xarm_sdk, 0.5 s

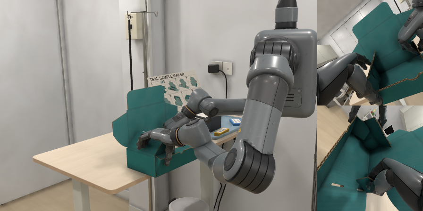R 475 -146 935, 26 -23 -94, 71 71 2, 0, tips 15 39 122, 24 52 124, 6 52 123, -13 52 119. L 467 59 972, 48 -22 -85, -83 19 -52, 92, tips 16 12 122, 28 -99 124, 6 -94 125, -17 -94 121. Base. Camera 13 1154 1392, 36 -91 -21, -93 -36 -3
right.set_servo_cartesian([475.1, -146.0, 934.9, 178.9, 20.0, 134.7])
right.set_gripper_position(0)
right.move_thumb(15.2, 38.7, 122.2)
right.move_index(23.9, 51.6, 124.4)
right.move_middle(5.6, 51.7, 122.8)
right.move_ring(-13.0, 51.5, 119.4)
left.set_servo_cartesian([467.2, 59.2, 972.1, -148.3, -5.4, -105.9])
left.set_gripper_position(817)
left.move_thumb(16.5, 12.4, 121.7)
left.move_index(28.4, -98.9, 123.9)
left.move_middle(5.6, -93.8, 124.6)
left.move_ring(-16.8, -93.9, 121.1)
base.move(0.0, 0.0, 0.0)

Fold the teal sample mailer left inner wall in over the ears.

right.set_servo_cartesian([473.0, -146.8, 923.4, 179.7, 19.1, 134.9])
right.move_thumb(21.8, 70.9, 105.5)
right.move_index(21.9, 29.8, 112.6)
right.move_middle(5.6, 43.5, 118.8)
right.move_ring(-13.1, 49.5, 118.8)
left.set_servo_cartesian([469.0, 58.6, 968.2, -148.6, -5.1, -106.4])
left.set_gripper_position(554)
left.move_thumb(16.5, -8.1, 124.6)
left.move_index(27.4, -90.5, 125.3)
left.move_middle(5.6, -96.2, 124.7)
left.move_ring(-16.8, -91.7, 121.2)
base.move(-0.1, 0.0, 0.0)
